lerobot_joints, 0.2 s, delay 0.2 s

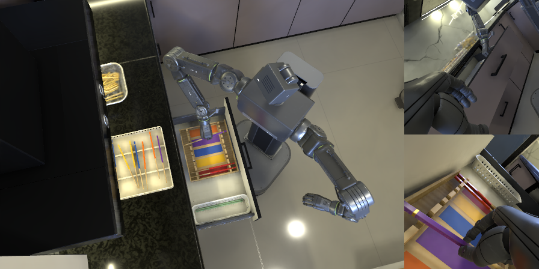R joints 49 79 -121 131 -23 -23 67, 220 -217 57, 1 1 -100, 61 79 1, 0, tips 16 32 105, 18 47 106, 4 29 64, -7 28 54, -17 30 50. L joints -43 133 -55 115 -137 -72 172, 199 388 223, 9 -33 -94, -24 91 -34, 36, tips 13 -15 105, 18 -63 105, 3 -64 106, -10 -64 102, -23 -66 92. Torso joints 705. Base. Camera 696 162 1847, -24 -22 -94, -64 77 -1
{"right_j1.pos": 49.1, "right_j2.pos": 79.2, "right_j3.pos": -121.3, "right_j4.pos": 130.9, "right_j5.pos": -23.0, "right_j6.pos": -23.3, "right_j7.pos": 67.1, "right_grip.pos": 0, "right_thumb_x.pos": 16.3, "right_thumb_y.pos": 31.8, "right_thumb_z.pos": 104.5, "right_index_x.pos": 18.0, "right_index_y.pos": 46.9, "right_index_z.pos": 105.6, "right_middle_x.pos": 4.4, "right_middle_y.pos": 28.7, "right_middle_z.pos": 64.5, "right_ring_x.pos": -7.4, "right_ring_y.pos": 28.0, "right_ring_z.pos": 54.4, "right_little_x.pos": -16.8, "right_little_y.pos": 29.6, "right_little_z.pos": 49.5, "left_j1.pos": -42.9, "left_j2.pos": 133.2, "left_j3.pos": -55.4, "left_j4.pos": 114.6, "left_j5.pos": -137.1, "left_j6.pos": -71.9, "left_j7.pos": 172.3, "left_grip.pos": 45, "left_thumb_x.pos": 13.0, "left_thumb_y.pos": -14.9, "left_thumb_z.pos": 104.8, "left_index_x.pos": 17.8, "left_index_y.pos": -63.3, "left_index_z.pos": 105.3, "left_middle_x.pos": 3.0, "left_middle_y.pos": -64.2, "left_middle_z.pos": 105.7, "left_ring_x.pos": -10.5, "left_ring_y.pos": -64.1, "left_ring_z.pos": 102.3, "left_little_x.pos": -23.0, "left_little_y.pos": -66.3, "left_little_z.pos": 91.5, "t1.pos": 704.8, "forward.pos": 0.0, "left.pos": 0.0, "turn_left.pos": 0.0}

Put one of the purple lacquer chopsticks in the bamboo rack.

{"right_j1.pos": 47.1, "right_j2.pos": 78.7, "right_j3.pos": -120.2, "right_j4.pos": 129.2, "right_j5.pos": -26.6, "right_j6.pos": -22.0, "right_j7.pos": 69.8, "right_grip.pos": 0, "right_thumb_x.pos": 17.1, "right_thumb_y.pos": 39.2, "right_thumb_z.pos": 102.1, "right_index_x.pos": 17.3, "right_index_y.pos": 39.6, "right_index_z.pos": 102.9, "right_middle_x.pos": 4.4, "right_middle_y.pos": 28.7, "right_middle_z.pos": 64.4, "right_ring_x.pos": -7.5, "right_ring_y.pos": 28.2, "right_ring_z.pos": 54.9, "right_little_x.pos": -16.3, "right_little_y.pos": 29.4, "right_little_z.pos": 49.8, "left_j1.pos": -42.9, "left_j2.pos": 133.3, "left_j3.pos": -55.4, "left_j4.pos": 114.6, "left_j5.pos": -137.1, "left_j6.pos": -71.8, "left_j7.pos": 172.3, "left_grip.pos": 45, "left_thumb_x.pos": 12.7, "left_thumb_y.pos": -14.3, "left_thumb_z.pos": 104.1, "left_index_x.pos": 17.9, "left_index_y.pos": -63.4, "left_index_z.pos": 105.4, "left_middle_x.pos": 2.9, "left_middle_y.pos": -64.1, "left_middle_z.pos": 105.7, "left_ring_x.pos": -10.4, "left_ring_y.pos": -63.8, "left_ring_z.pos": 102.2, "left_little_x.pos": -23.3, "left_little_y.pos": -66.6, "left_little_z.pos": 91.4, "t1.pos": 704.8, "forward.pos": 0.0, "left.pos": 0.0, "turn_left.pos": 0.0}
